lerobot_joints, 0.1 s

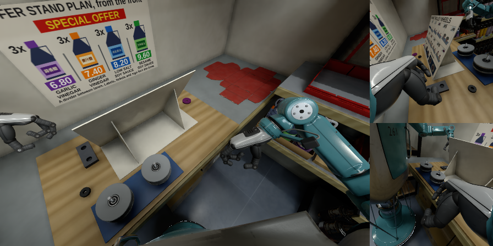R joints 14 49 -7 128 98 -93 -13, 270 -201 124, -44 16 -88, 35 94 0, 18, tips 17 24 107, 17 70 107, 7 43 74. L joints 46 63 -24 76 110 -95 -35, 430 390 163, -36 -30 -88, -64 77 0, 18, tips 17 -23 107, 17 -70 108, 6 -43 74. Torso joints 353. Base. Camera 130 -13 526, 65 -11 -75, -16 -99 0
{"right_j1.pos": 13.8, "right_j2.pos": 49.0, "right_j3.pos": -6.9, "right_j4.pos": 128.1, "right_j5.pos": 98.1, "right_j6.pos": -93.0, "right_j7.pos": -13.3, "right_grip.pos": 18, "right_thumb_x.pos": 17.2, "right_thumb_y.pos": 24.1, "right_thumb_z.pos": 106.6, "right_index_x.pos": 17.0, "right_index_y.pos": 70.1, "right_index_z.pos": 107.4, "right_middle_x.pos": 6.6, "right_middle_y.pos": 43.4, "right_middle_z.pos": 74.2, "left_j1.pos": 46.1, "left_j2.pos": 62.9, "left_j3.pos": -24.4, "left_j4.pos": 76.5, "left_j5.pos": 110.0, "left_j6.pos": -94.6, "left_j7.pos": -34.8, "left_grip.pos": 19, "left_thumb_x.pos": 17.0, "left_thumb_y.pos": -23.4, "left_thumb_z.pos": 106.8, "left_index_x.pos": 17.0, "left_index_y.pos": -70.2, "left_index_z.pos": 108.0, "left_middle_x.pos": 6.4, "left_middle_y.pos": -43.4, "left_middle_z.pos": 74.0, "t1.pos": 353.2, "forward.pos": 0.0, "left.pos": 0.0, "turn_left.pos": 0.0}

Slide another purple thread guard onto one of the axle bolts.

{"right_j1.pos": 13.9, "right_j2.pos": 49.0, "right_j3.pos": -6.9, "right_j4.pos": 127.9, "right_j5.pos": 98.1, "right_j6.pos": -93.1, "right_j7.pos": -13.4, "right_grip.pos": 18, "right_thumb_x.pos": 16.8, "right_thumb_y.pos": 23.3, "right_thumb_z.pos": 107.1, "right_index_x.pos": 16.3, "right_index_y.pos": 69.6, "right_index_z.pos": 107.3, "right_middle_x.pos": 6.6, "right_middle_y.pos": 43.4, "right_middle_z.pos": 74.3, "left_j1.pos": 46.2, "left_j2.pos": 62.9, "left_j3.pos": -24.5, "left_j4.pos": 76.5, "left_j5.pos": 109.9, "left_j6.pos": -94.6, "left_j7.pos": -34.7, "left_grip.pos": 19, "left_thumb_x.pos": 16.5, "left_thumb_y.pos": -22.5, "left_thumb_z.pos": 107.1, "left_index_x.pos": 16.6, "left_index_y.pos": -71.0, "left_index_z.pos": 107.5, "left_middle_x.pos": 6.3, "left_middle_y.pos": -43.5, "left_middle_z.pos": 73.9, "t1.pos": 353.3, "forward.pos": 0.5, "left.pos": -2.7, "turn_left.pos": 0.4}
